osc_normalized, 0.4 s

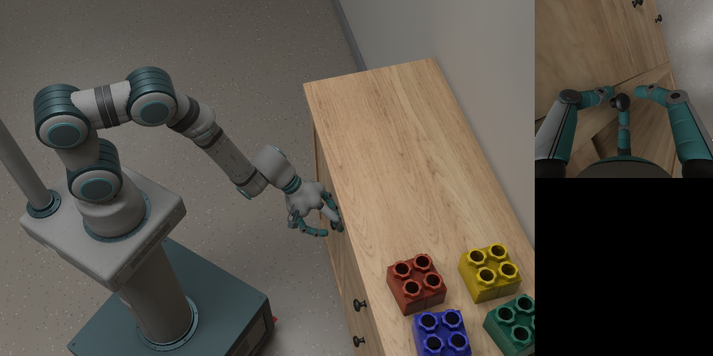R 404 -392 658, 15 -57 -81, 21 82 -53, 42, tips 0 -30 179, 27 16 178, -27 16 179. Camera -405 -928 2152, 45 42 -79, 57 -81 -11

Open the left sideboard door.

[0.000, 0.000, 0.000, 0.000, 0.000, 0.000, 0.72, 0.000, 0.046, -0.001, -0.036, -0.022, 0.002, 0.044, -0.023, -0.001]
